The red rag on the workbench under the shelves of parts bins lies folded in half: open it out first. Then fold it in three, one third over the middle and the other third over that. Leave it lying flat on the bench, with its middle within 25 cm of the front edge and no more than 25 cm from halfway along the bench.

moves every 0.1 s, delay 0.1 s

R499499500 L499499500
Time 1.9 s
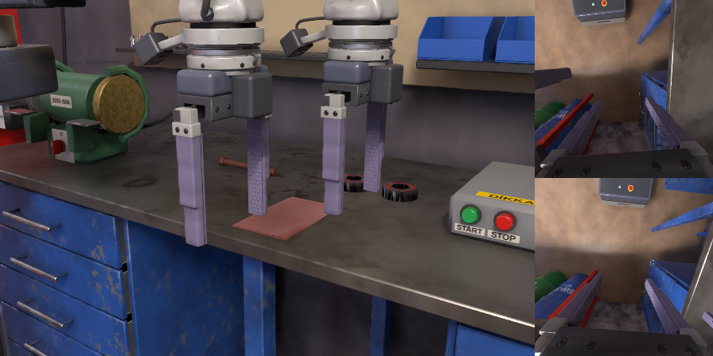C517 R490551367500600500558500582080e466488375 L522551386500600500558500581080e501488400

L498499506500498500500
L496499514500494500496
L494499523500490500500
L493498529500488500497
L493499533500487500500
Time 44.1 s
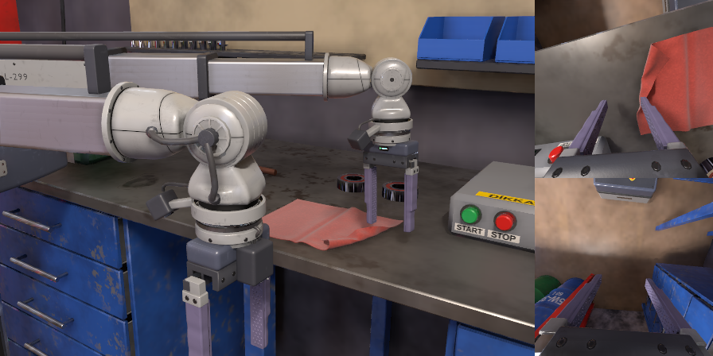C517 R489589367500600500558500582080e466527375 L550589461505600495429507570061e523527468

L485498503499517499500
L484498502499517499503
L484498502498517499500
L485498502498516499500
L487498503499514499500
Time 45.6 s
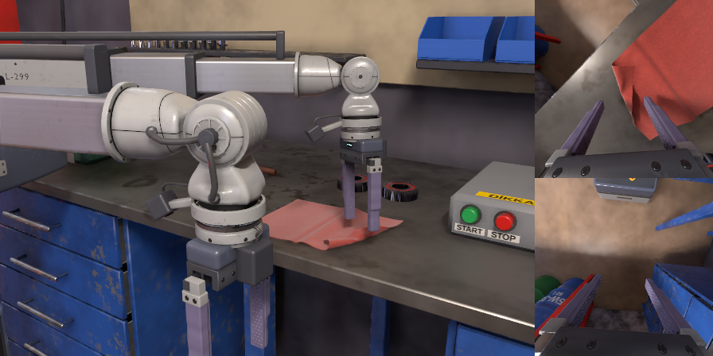C517 R489589367500600500558500582080e466527375 L538589463503599490467511594071e511527473

hold
R499501500 L499501500
R499507500e500508500 L499507500e500508500
R499513500e500514500 L499513500e500514500
R499514500e500515500 L500514500e500515500
R499508500e500510500 L500508500e500510500
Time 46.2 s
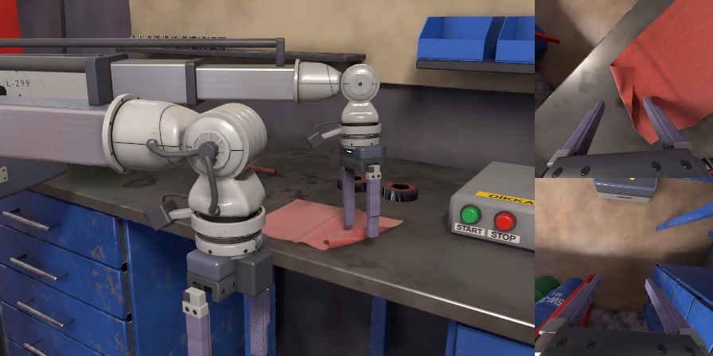C517 R489593367500600500558500582080e465529375 L538593463503599490467511594071e511529473

R499502500
hold
hold
hold
L500499497
L501499494
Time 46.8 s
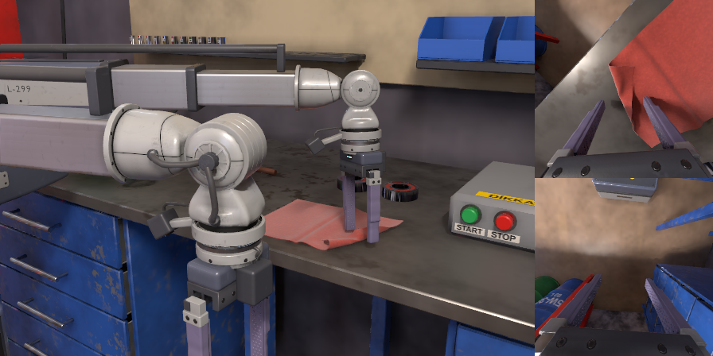C517 R489594367500600500558500582080e465532375 L538594463503599490467511594071e511532473

L502499492
L502499492
L501499492
L501499492
L502499492
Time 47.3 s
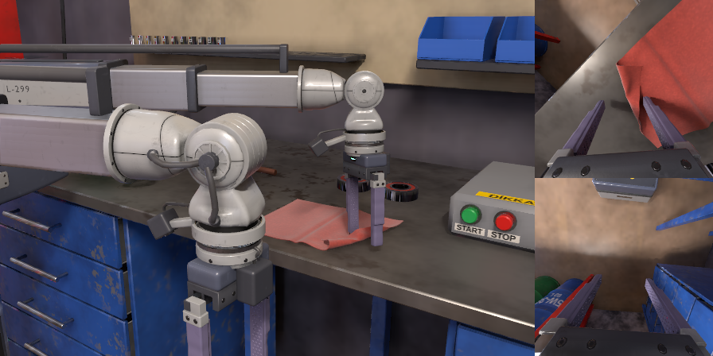C517 R489595367500600500558500582080e465532375 L540594460503599490467511594071e513532470

L502499493
L502499493
L502499492
L502499492
L502499492
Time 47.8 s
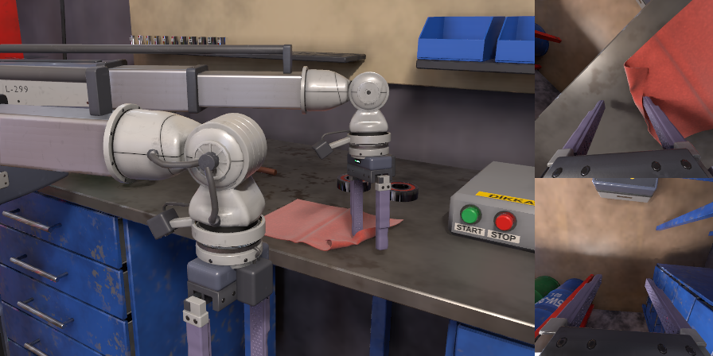C517 R489594367500600500558500582080e465532375 L541594456503599490467511594071e514532467

L502499492
L502498493
L501498495
hold
hold
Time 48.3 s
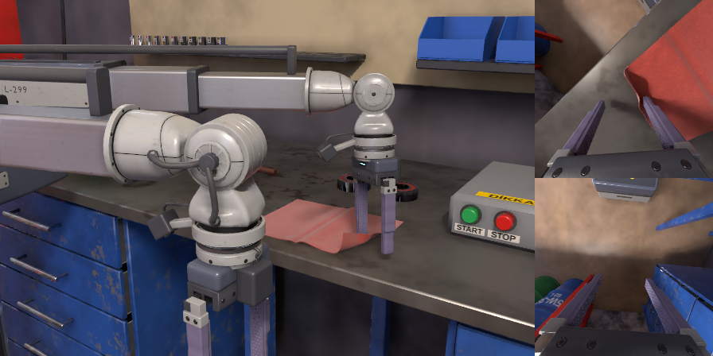C517 R489595367500600500558500582080e465532375 L542594453503599490467511594071e515532464

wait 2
R499495500e500497500 L499495500e500497500
R499491500e500492500 L499490500e500492500
R499489500e500490500 L499488500e500490500
R499492500e500493500 Le500493500
hold
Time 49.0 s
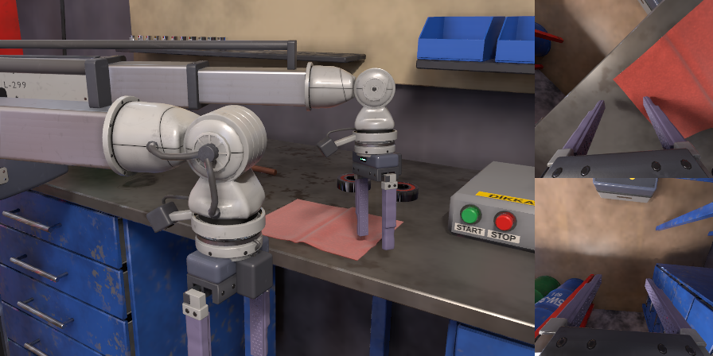C517 R489592367500600500558500582080e465529375 L542592452503599490467511594071e515529464

L499499500
hold
hold
L496498504500498500503
L492498508501497500496
L488498511501496500500
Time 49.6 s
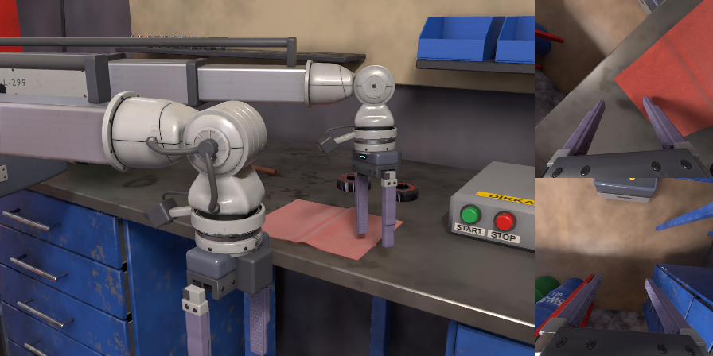C517 R489592368500600500558500582080e465529375 L542591453503599490466511594071e515529464

L487498512501495500493
L487498514500494500504
L486498515500494500500
L485499515501494500500
L484499515501494500495
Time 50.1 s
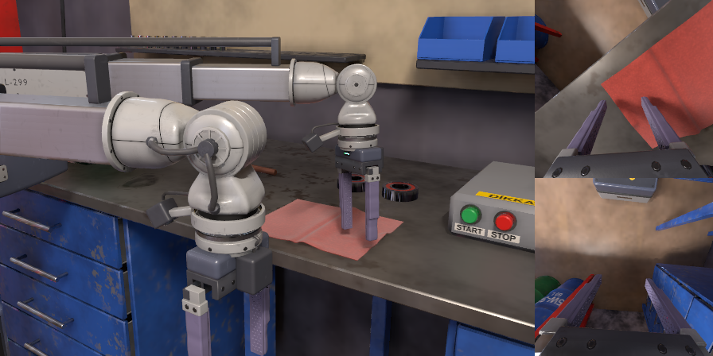C517 R489592368500600500558500582080e465529375 L536591459504599491458510590064e509529469

L483499517501494500500
L482499518501493500491
L482499518501493501500
L482499518501492501493
L481499519501492500500
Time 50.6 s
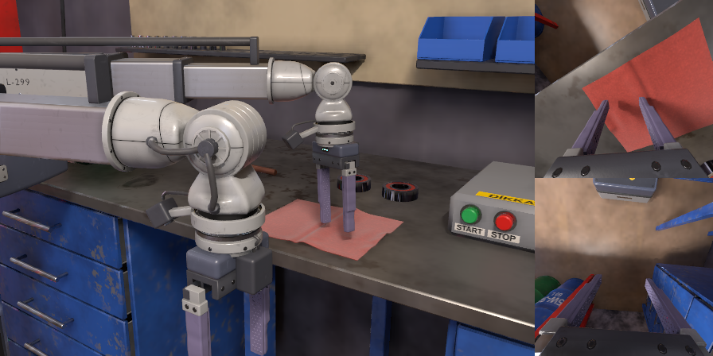C517 R489592368500600500558500582080e465529375 L528591468505600493448508585055e500529476

L481499520500492500497
L482498520500493500500
L482499520501493501497
L482499519501492501500
L482499519501492501497
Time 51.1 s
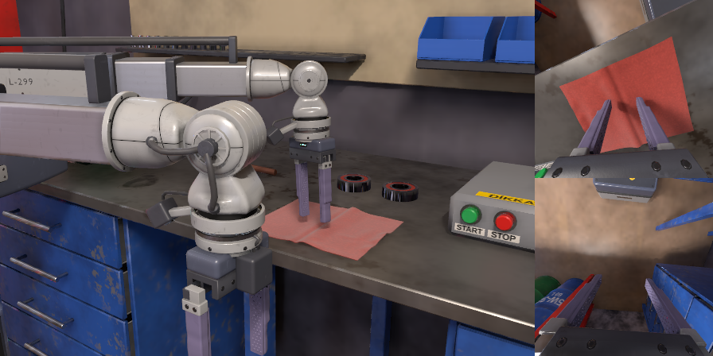C517 R489592368500600500558500582080e465529375 L518592479505600495436507576045e489529485

L482499519501493500500
L483499519501493500497
L483499518500493501500
L484499517500493501500
L485499516501494501500
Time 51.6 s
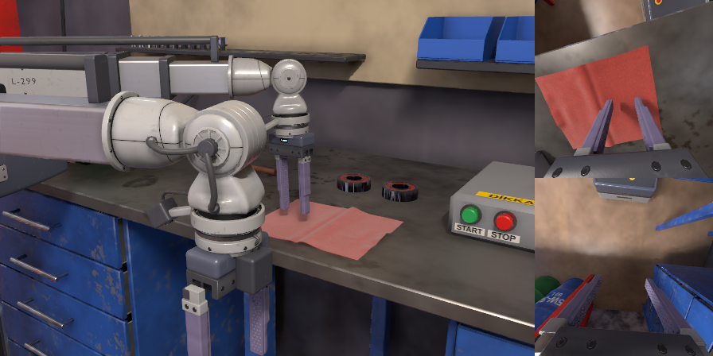C517 R489592368500600500558500582080e465529375 L510592487504600496427506569039e482529490

L486499515501494500495
L488499514501495500500
L489499513500495500500
L490499511500496501500
L491499510500496501500
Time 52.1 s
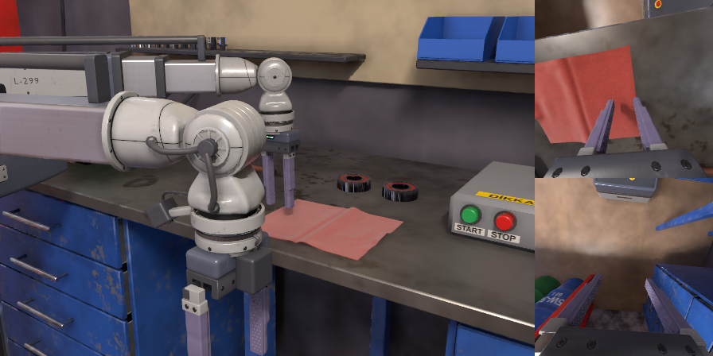C517 R489592368500600500558500582080e465529375 L504592495504600497421505561034e476529496

hold
L498499502501499500503
hold
hold
hold
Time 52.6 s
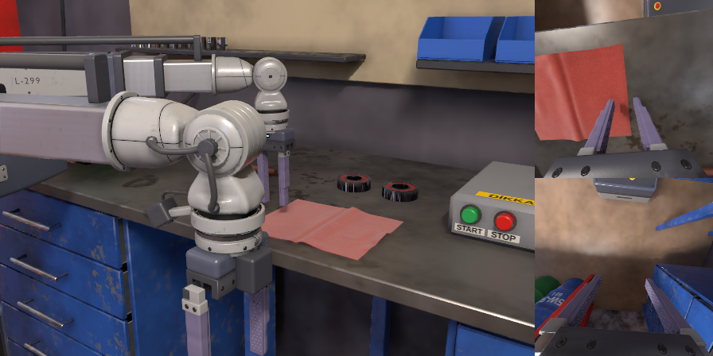C517 R489592368500600500558500582080e465529375 L502592498503600498419504558034e474529498

L499499500500500500503
L499499500500500500496
hold
hold
hold
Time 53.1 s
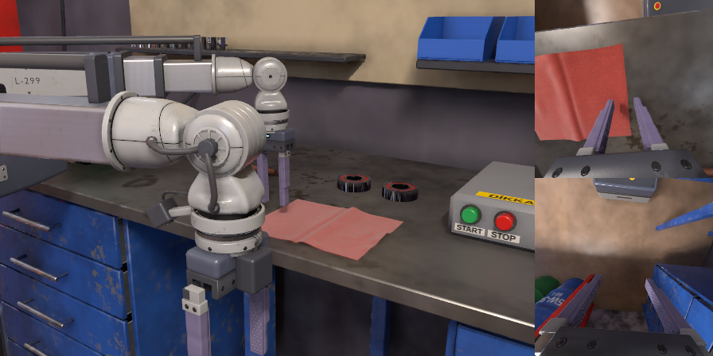C517 R489592368500600500558500582080e465529375 L502592498503600498419504558033e474529498

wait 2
R500500499
R500501499 L499501499
R499502499 L499502499
R499503500 L500503500
R499503500 L500502500
R500503500 L499503500
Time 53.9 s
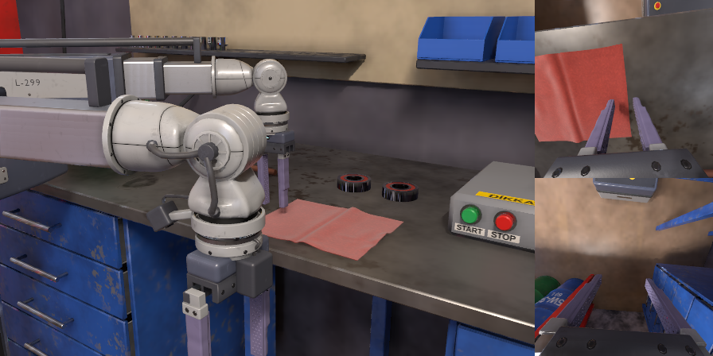C517 R489593367500600500558500582080e465530375 L502593498503600498419504558033e474530498

R499504500 L499503499
R499504500 L499504500
R499504500 L500504500
R500504500 L499504500
R500504499 L499504499
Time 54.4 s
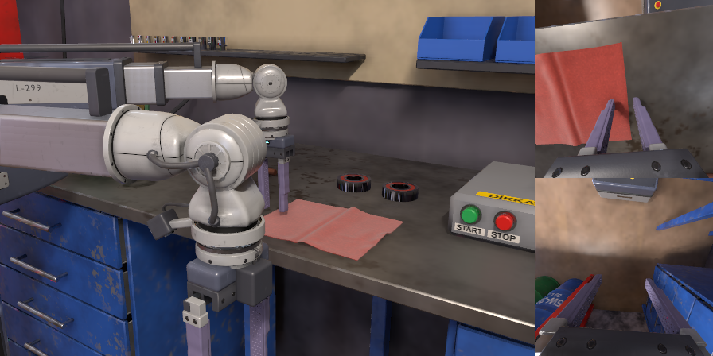C517 R489595368500600500558500582080e465532375 L502595498503600498419504558033e474532498

R499504499 L499504499
R499504499 L500503500
R499503500 L500503500
R499499500 L499499500
hold
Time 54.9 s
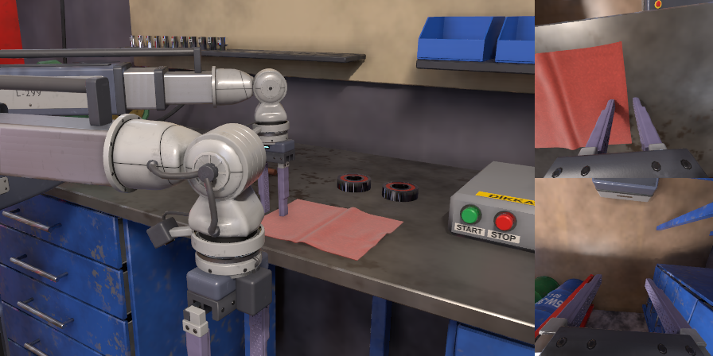C517 R489597367500600500558500582080e465534375 L501597498503600498419503558032e475534498

hold
hold
hold
L500499500500500500496
hold
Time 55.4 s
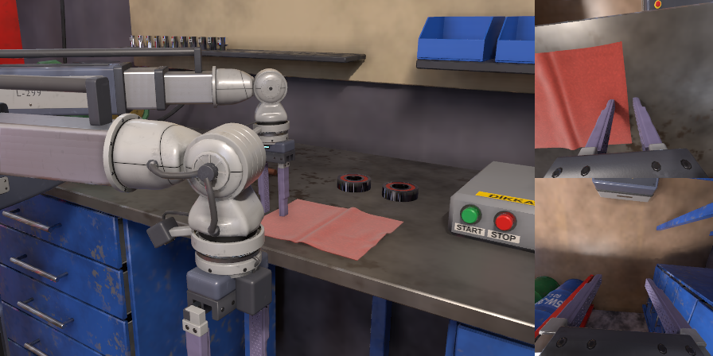C517 R489597367500600500558500582080e465534375 L502597498503600498419504558033e475534498

L499499500500500499492
hold
L499499499500500500495
L500499499500500501500
L501499498500500501497
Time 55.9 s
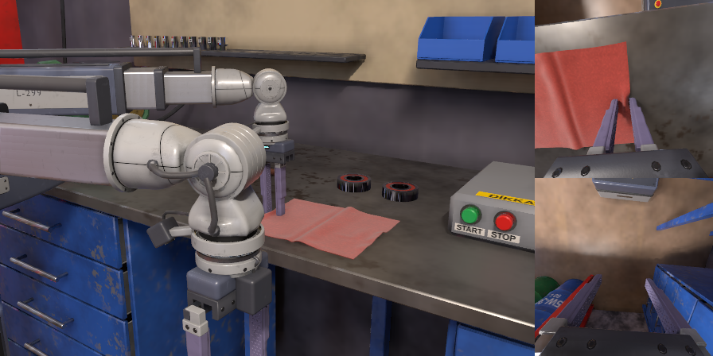C517 R489597367500600500558500582080e465534375 L501597498503600498419504558020e474534498

L502499498
L501499498501500501500
L501499499
hold
hold
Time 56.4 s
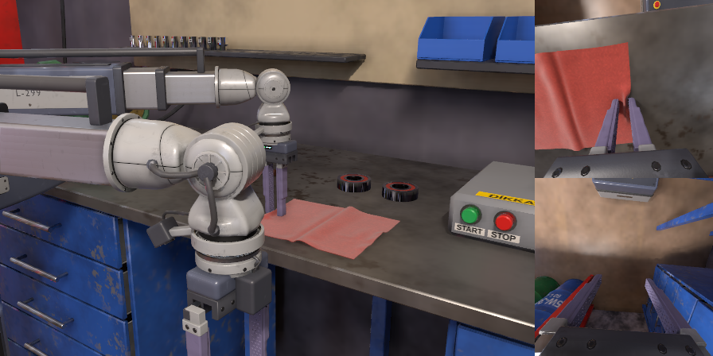C517 R489597367500600500558500582080e465534375 L502597497502600499419502558017e476534497

L501499499500500500496
L503499499500500500492
L503499498
L502499498
L502499498
L501499499500500500495
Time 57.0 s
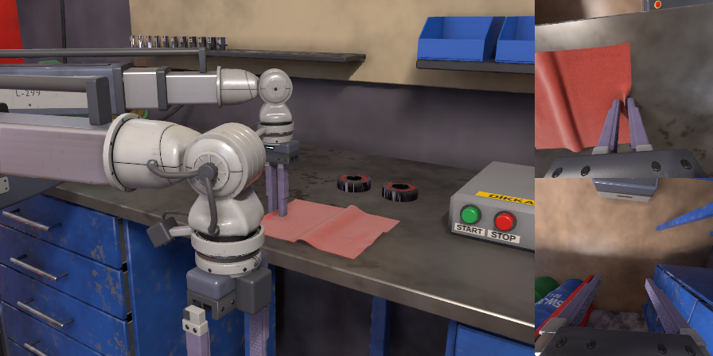C517 R489597367500600500558500582080e465534375 L503597496502600499419502558009e477534496

hold
hold
hold
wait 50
R500498499 L500498500
R500495499 L500495500
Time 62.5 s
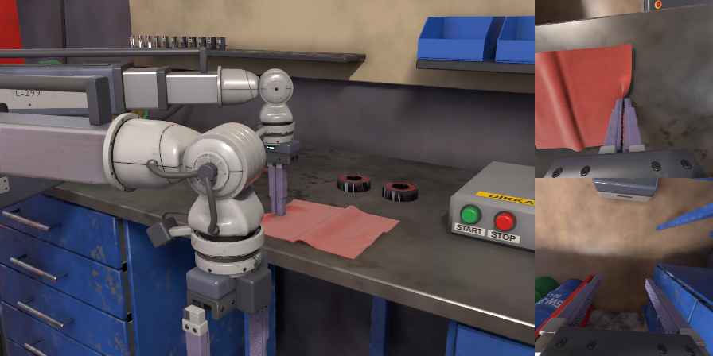C517 R489597367500600500558500582080e465534375 L504597496502600499419502558003e477534496

R500493500 L500493500
L500494500
R499497500
hold
hold
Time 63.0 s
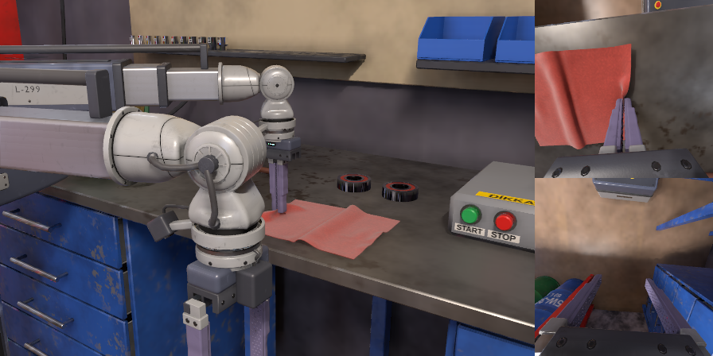C517 R489595367500600500558500582080e465532375 L504595496502600499419502558003e478532496

L499499499502500503500
L499499498505500507500
L500498498506500509500
L500497498506500508500
L500497499506500507500
L501496498506500507500
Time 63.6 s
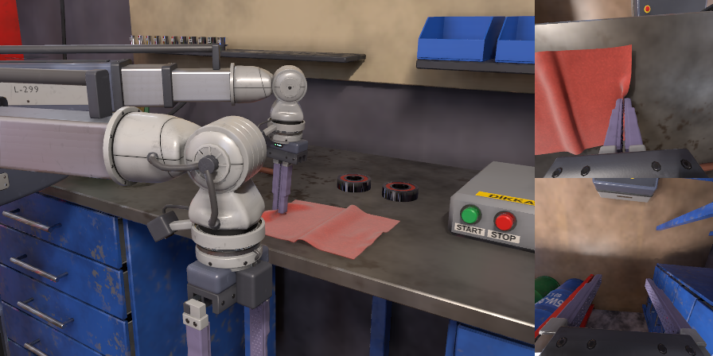C517 R489595367500600500558500582080e465532375 L504595496492600506419490558002e484532492

L502495497505500507500
L502495497505500507500
L502495498504500507500
L502495498504500506500
L503494498504500506500
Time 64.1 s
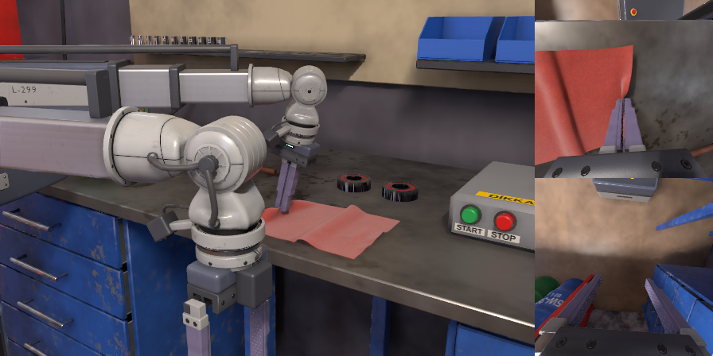C517 R489595367500600500558500582080e465532375 L505593495480597514421475556002e492532487

L503494497505500506500
L504494496504500506500
L504494496504500505500
L505494496503500504500
L505495496503500503500
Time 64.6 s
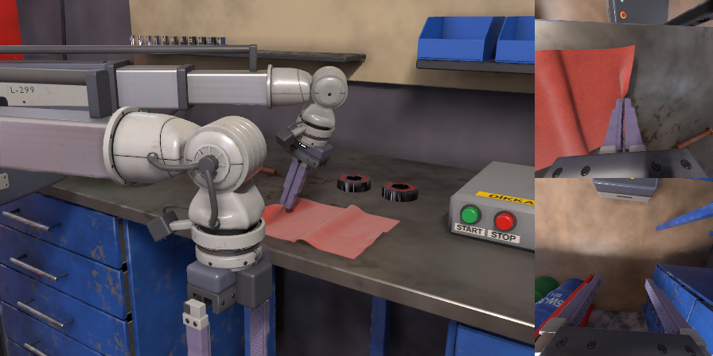C517 R489595367500600500558500582080e465532375 L507591493470593521424464554002e501532482

L505496496502500503500
L505497495
L506497495
L506497494501500501500
L507497494
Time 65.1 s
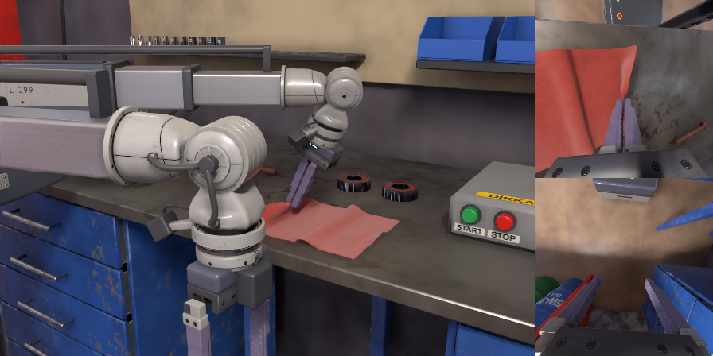C517 R489595367500600500558500582080e465532375 L510590491467591524426459553002e506532479

L508498494
L508498494
L507498494
L507498494500500500500
L507498494
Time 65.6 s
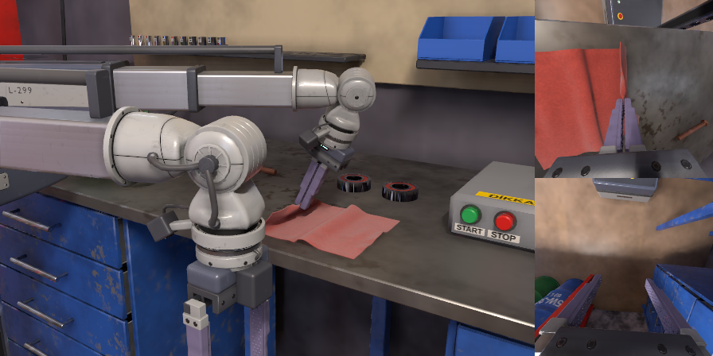C517 R489595367500600500558500582080e465532375 L515589488466591525426458553002e512532475

L505498496
hold
hold
hold
hold
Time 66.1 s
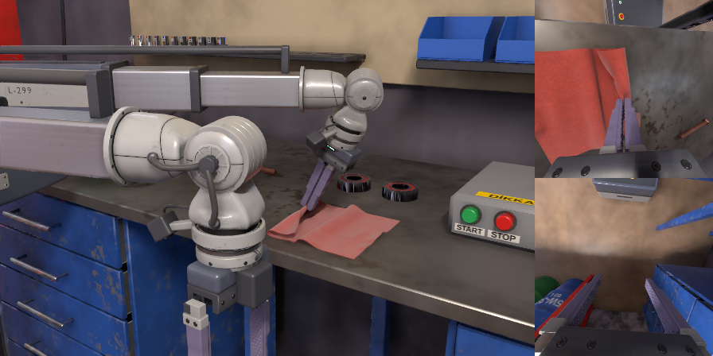C517 R489595367500600500558500582080e465532375 L517589487466591525426458553002e513532474

hold
hold
L502499497
L506499494
L508498493
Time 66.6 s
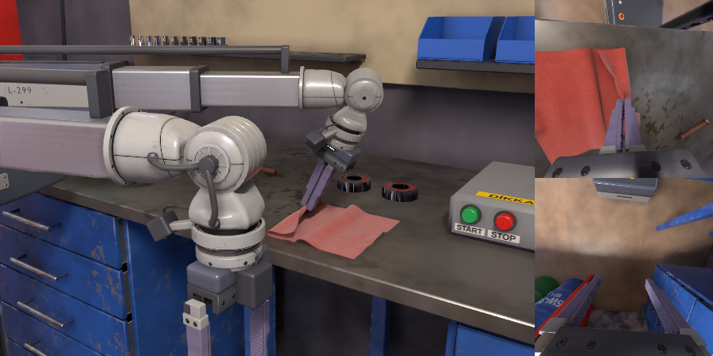C517 R489595367500600500558500582080e465532375 L517589486466591525426458553002e513532474

L508498494
L508498494
L508498494
L508498494
L508498495
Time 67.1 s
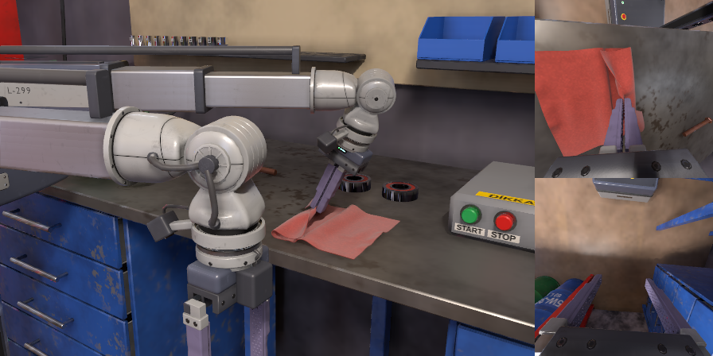C517 R489595367500600500558500582080e465532375 L522589483466591525426458553002e518532471

L507498495
L507498495
hold
hold
hold
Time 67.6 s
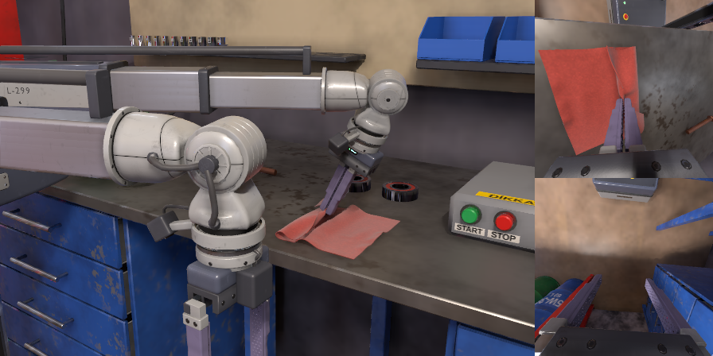C517 R489595367500600500558500582080e465532375 L525589481466591525426458553002e522532469

hold
hold
hold
hold
hold
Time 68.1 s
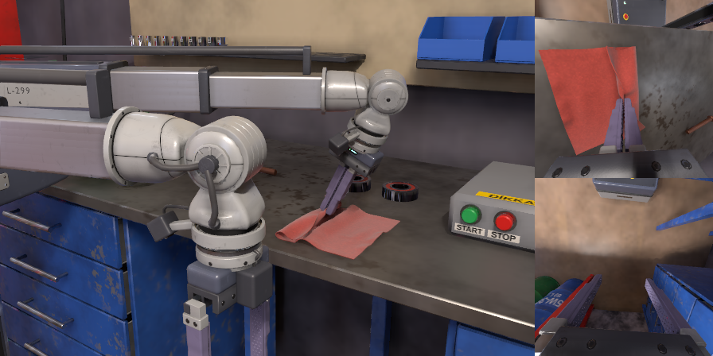C517 R489595367500600500558500582080e465532375 L525589481466591525426458553002e522532469

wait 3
R499500500 L499499500
R499502500 L499502500
R499505500 L499504500
R500504500 L499504499
hold
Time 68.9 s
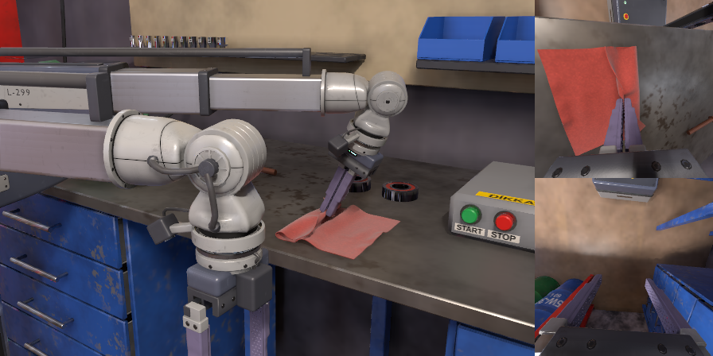C517 R489596367500600500558500582080e465533375 L525591481466591525426458553002e522533469

hold
hold
L500498500500503501500
L500498500500506501500
L500498500500509501500
L499498500501511500500
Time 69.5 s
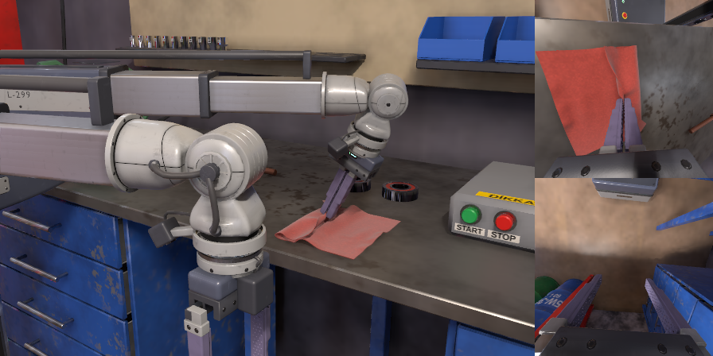C517 R489597367500600500558500582080e466534375 L526591481466590526430457557002e521534468

L499498500501513500500
L499499499500514500500
L499499500500514500500
L499499500500514500500
L499499500500514500500
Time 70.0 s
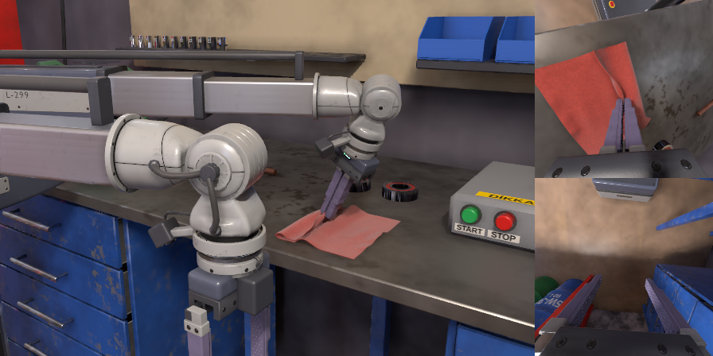C517 R489597367500600500558500582080e466534375 L526591481472590533443457570002e518534465

L499499500500514500500
L499499500500513500500
L499498500500512500500
L499499499500511500500
L499499499500509500500
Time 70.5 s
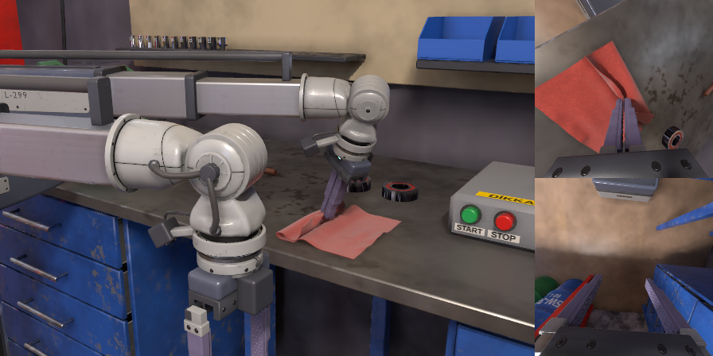C517 R489597367500600500558500582080e466534375 L526591481481590538460457581002e513534462

L499498500
hold
hold
hold
hold
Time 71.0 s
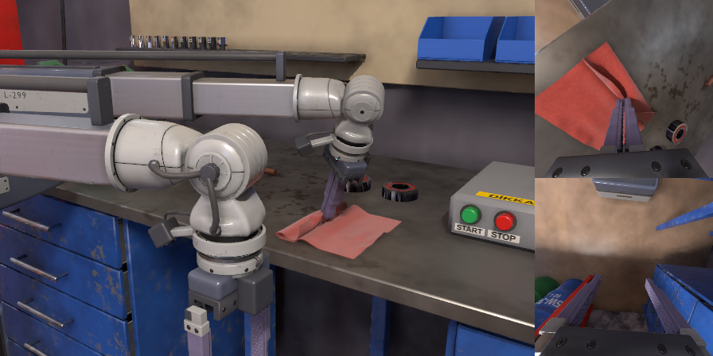C517 R489597367500600500558500582080e466534375 L525591481483590540467457584002e511534461

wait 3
L500499499500500499507
L501499498500500499514
L503499498
L504498497500500500519
L505498497
L506498497
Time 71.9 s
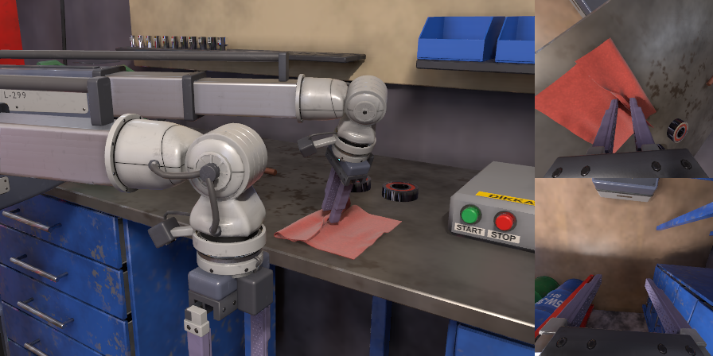C517 R489597367500600500558500582080e466534375 L527591480484590540467457584023e512534461

L507499497
L508499496
L508499496
L509498496
L509498496
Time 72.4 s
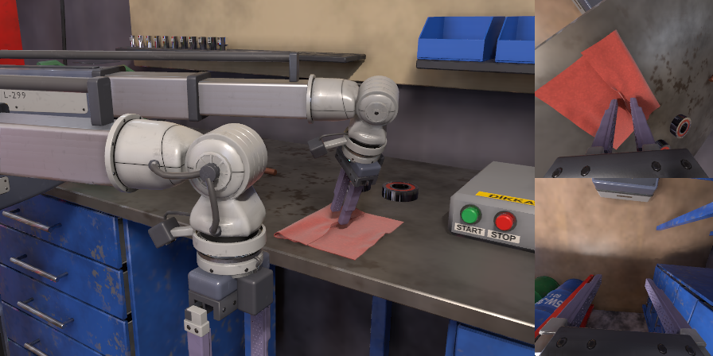C517 R489597367500600500558500582080e466534375 L531591478484590540467457584023e516534459

L509498496
L509499496
L508499496
L507498496
L506498497
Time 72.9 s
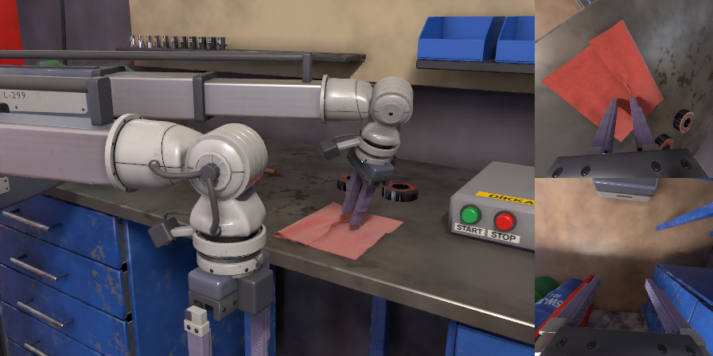C517 R489597367500600500558500582080e466534375 L536591476484590540467457584023e521534458

hold
hold
hold
hold
R499495500e500496500 L499495499e501496500
R499490500e500491500 L499490499e501491500
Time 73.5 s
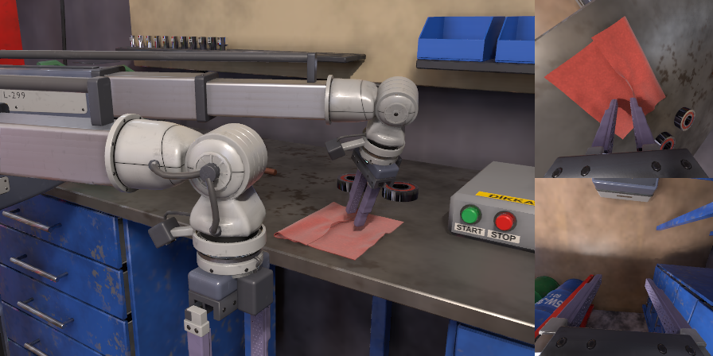C517 R489597367500600500558500582080e466534375 L537591476484590540467457584023e523534457

R499488500e500489500 L499487500e501489500
R499492500
hold
R499499499
hold
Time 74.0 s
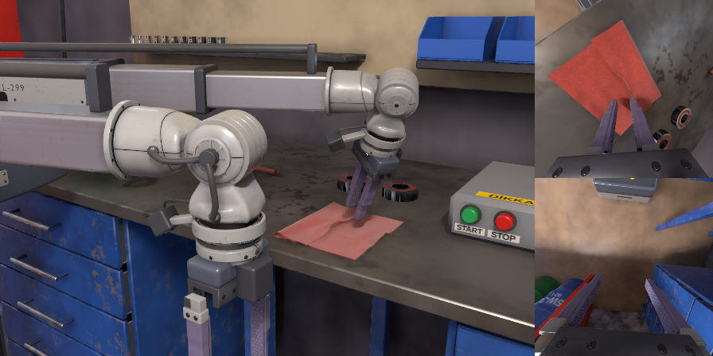C517 R489594367500600500558500582080e466531375 L537588476484590540467457584023e523531457

hold
hold
L501500498499498500504
L502501496497496499500
L504503494496494498500
L504503494495492497507
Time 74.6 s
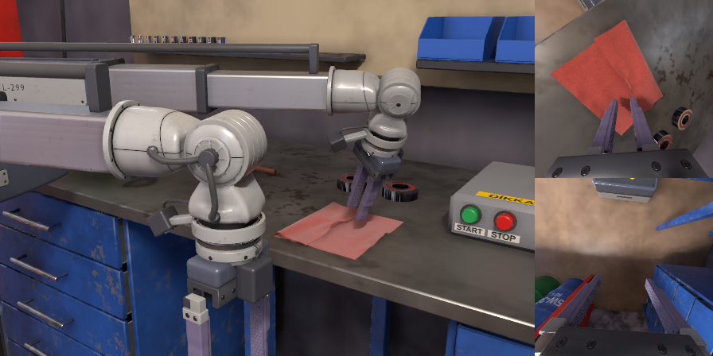C517 R489594367500600500558500582080e465531375 L538588475483591538464459584023e524531457

L505504493494491497500
L505504492494491497500
L506504492493490496500
L505504493493489495500
L505503494493489495500
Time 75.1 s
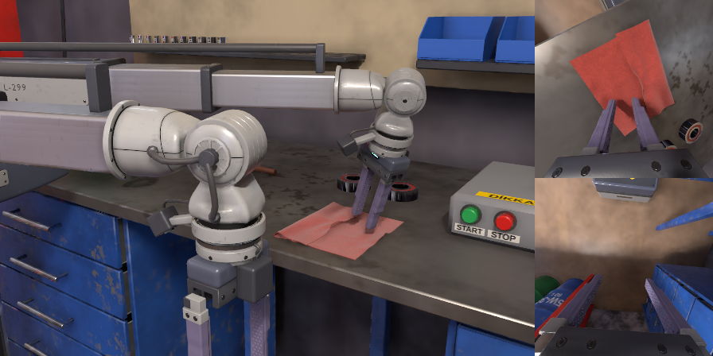C517 R489594367500600500558500582080e465531375 L541591471484595526450469581030e527531460

L505503493494490495500
L505502493494490495500
L504502493494489495500
L505501494494489494500
L505501494494490494500
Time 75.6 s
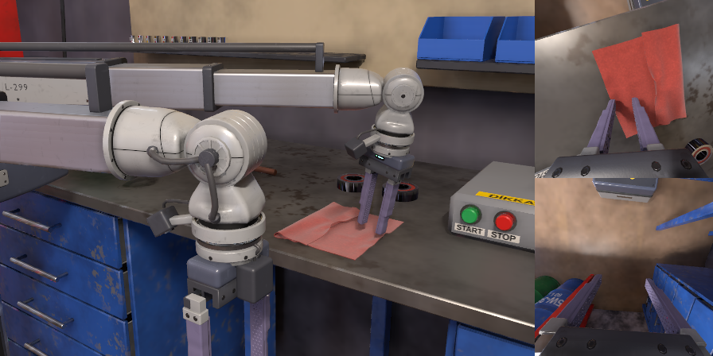C517 R489594367500600500558500582080e465531375 L544593468489599511431484571030e526531466

L504500494495491495500
L503500495496492495500
L503499496497493496500
L502499497497494496500
L501499498
